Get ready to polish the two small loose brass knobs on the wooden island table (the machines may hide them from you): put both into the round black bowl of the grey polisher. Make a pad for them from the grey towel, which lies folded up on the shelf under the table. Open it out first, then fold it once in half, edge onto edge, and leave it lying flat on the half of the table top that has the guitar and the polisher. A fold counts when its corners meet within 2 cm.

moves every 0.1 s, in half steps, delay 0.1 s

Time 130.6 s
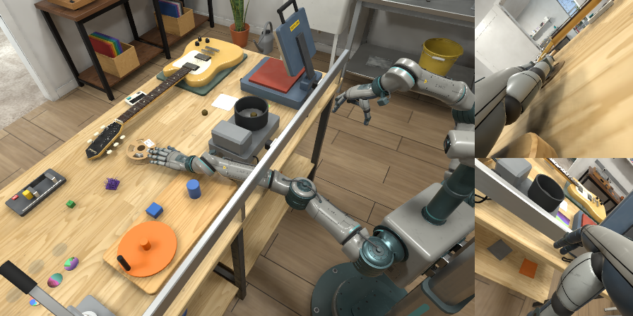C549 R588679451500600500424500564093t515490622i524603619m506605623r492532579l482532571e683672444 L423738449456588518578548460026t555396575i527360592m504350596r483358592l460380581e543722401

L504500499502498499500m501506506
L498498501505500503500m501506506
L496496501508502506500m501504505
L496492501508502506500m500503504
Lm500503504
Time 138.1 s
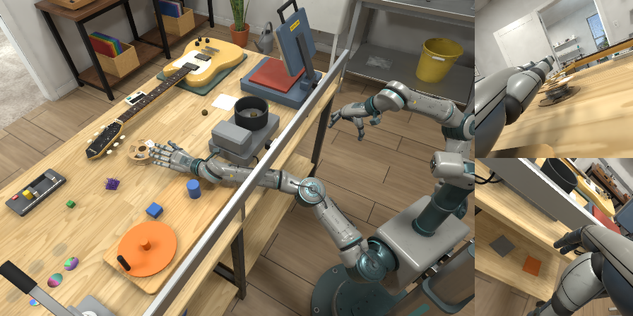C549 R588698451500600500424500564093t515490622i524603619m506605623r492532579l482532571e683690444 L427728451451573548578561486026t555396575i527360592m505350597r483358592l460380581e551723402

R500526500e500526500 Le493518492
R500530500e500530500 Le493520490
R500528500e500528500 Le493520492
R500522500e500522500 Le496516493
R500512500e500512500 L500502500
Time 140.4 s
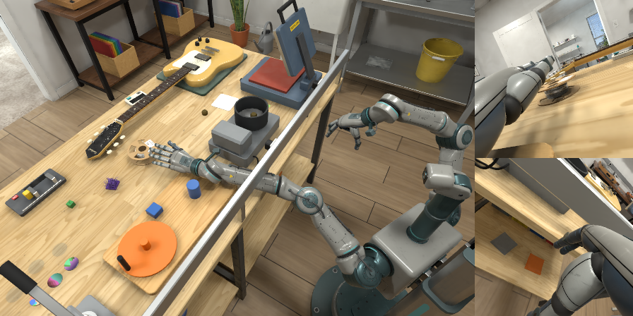C549 R587710451500600500424500564093t515490622i524603619m506605623r492532579l482532571e683703444 L427729451451573548578561485026t555396575i527360592m505350597r483358592l460380581e548728396

hold
hold
hold
hold
hold
Le500490494
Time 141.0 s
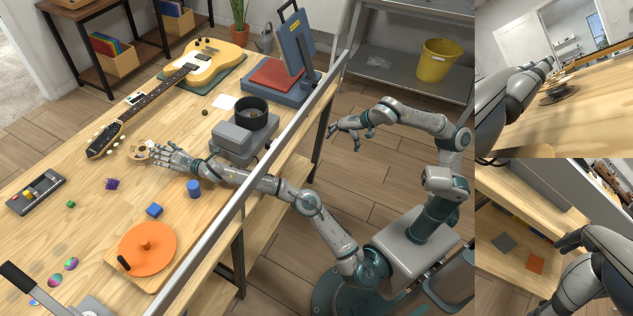C549 R587712451500600500424500564093t515490622i524603619m506605623r492532579l482532571e683705444 L427729451452573548578561485026t555396575i527360592m505350597r483358592l460380581e548730396

L500502500e501482489
Le500482487
hold
L500500500
hold
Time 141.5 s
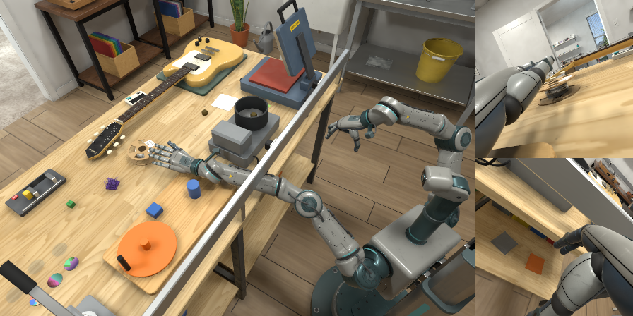C549 R587712451500600500424500564093t515490622i524603619m506605623r492532579l482532571e683705444 L427729451451573548578561485026t555396575i527360592m505350597r483358592l460380581e548727394

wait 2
R500504500
R500512500e500512500 L500498500e496510495
R500518500e500520500 Le493520492
R500520500e498522501 L500500500e491522492
R500516500e500516500 L500502500e494516495
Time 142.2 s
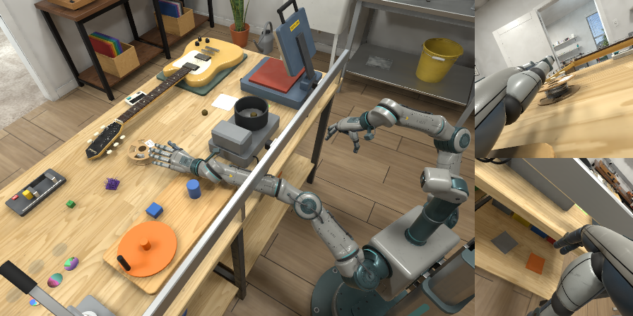C549 R588714451500600500424500564093t515490622i524603619m506605623r492532579l482532571e683707444 L427729451451573548578561485026t555396575i527360592m505350597r483358592l460380581e547729393

Le497508497
hold
hold
hold
hold
Le500490492
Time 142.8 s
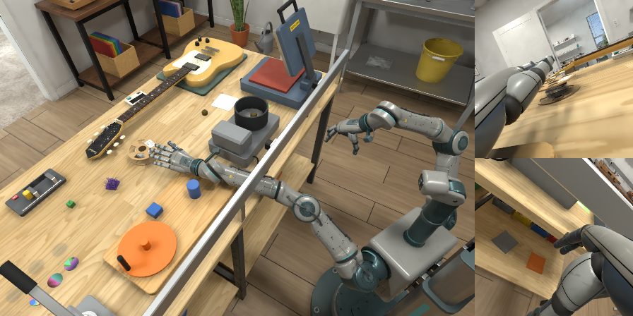C549 R588716451500600500424500564093t515490622i524603619m506605623r492532579l482532571e683709444 L427729451451573548578561485026t555396575i527360592m505350597r483358592l460380581e546731392

hold
L500500500e498486486
Le498486486
hold
hold
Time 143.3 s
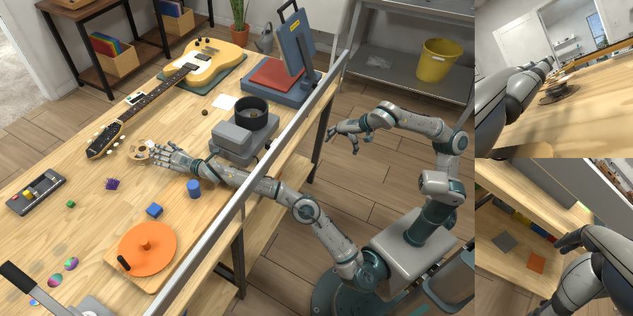C549 R587716451500600500424500564093t515490622i524603619m506605623r492532579l482532571e683709444 L427729451451573548578561486026t555396575i527360592m505350597r483358592l460380581e546728389

hold
R500502500 L500500500
R500508500e500508500 Le497510497
R500516500e500518500 Le493520496
R500520500e500520500 Le492524494
R500516500e500516500 L501500502
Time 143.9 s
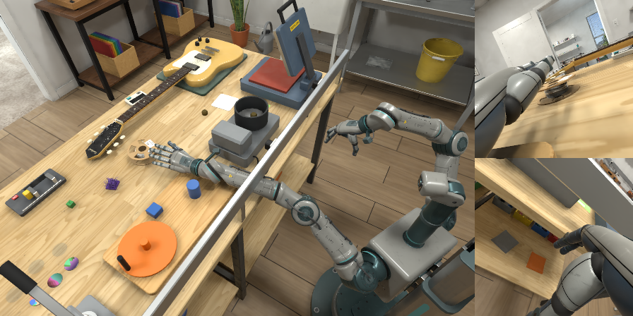C549 R588718451500600500424500564093t515490622i524603619m506605623r492532579l482532571e683711444 L427729451451573548578561486026t555396575i527360592m505350597r483358592l460380581e545730389

R500508500
hold
hold
hold
L500500500
hold
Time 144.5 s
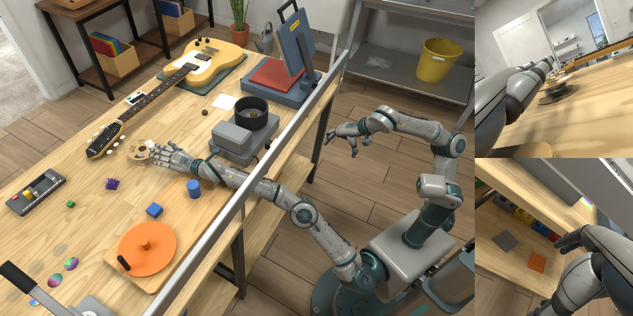C549 R587720451500600500424500564093t515490622i524603619m506605623r492532579l482532571e683713444 L427729451451573548578561486026t555396575i527360592m505350597r483358592l460380581e544732388

hold
Le497492489
L500502500
Le495488485
hold
Le493490483
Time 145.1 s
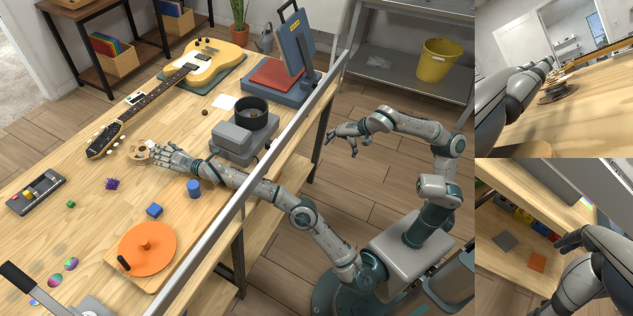C549 R587720451500600500424500564093t515490622i524603619m506605623r492532579l482532571e683713444 L427729451451573548578561486026t555396575i527360592m505350597r483358592l460380581e544731386

hold
hold
L501502502
hold
L500500500
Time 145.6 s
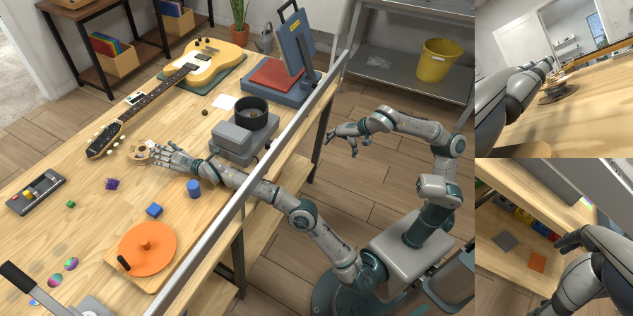C549 R587720451500600500424500564093t515490622i524603619m506605623r492532579l482532571e683713444 L427729451451573548578561486026t555396575i527360592m505350597r483358592l460380581e543729384

hold
R500504500
R500510500e500508500 Le495512497
R500512500e500512500
R500508500e500510500
hold
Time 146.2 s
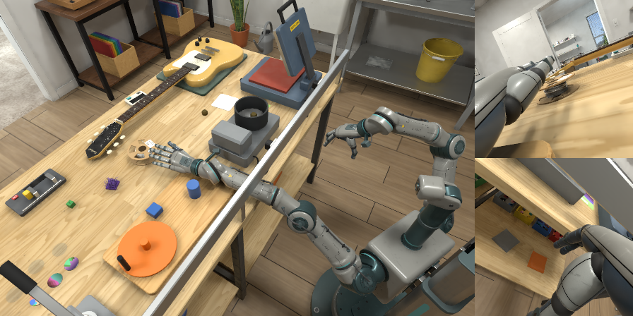C549 R587722451500600500424500564093t515490622i524603619m506605623r492532579l482532571e684715444 L427729451451573548578561486026t555396575i527360592m505350597r483358592l460380581e542731383

hold
hold
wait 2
Le496498493
hold
L500500500e494496487
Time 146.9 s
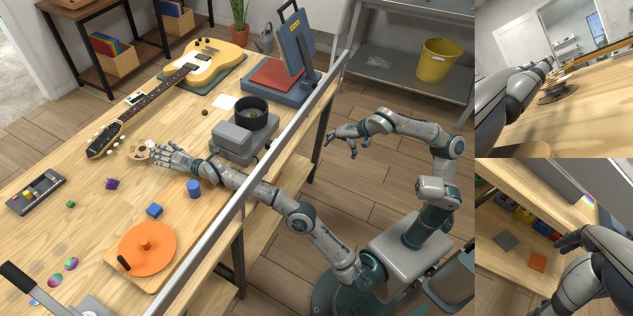C549 R588722451500600500424500564093t515490622i524603619m506605623r492532579l482532571e683715444 L427729451451573548578561486026t555396575i527360592m505350597r483358592l460380581e542732383

Le493494485
hold
hold
hold
L501488496502502512500
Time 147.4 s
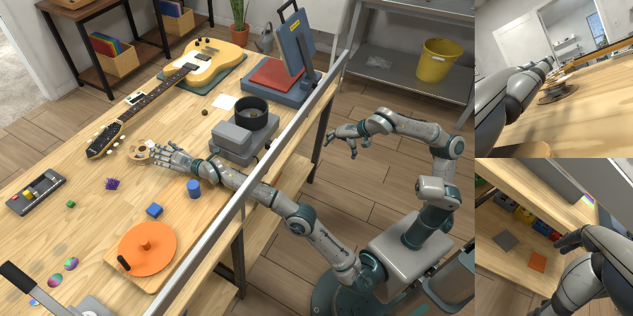C549 R587722451500600500424500564093t515490622i524603619m506605623r492532579l482532571e683715444 L427729451451573548578561486026t555396575i527360592m505350597r483358592l460380581e541731381

L502476491503502522500
L504480493501500516500
L501494498
hold
hold
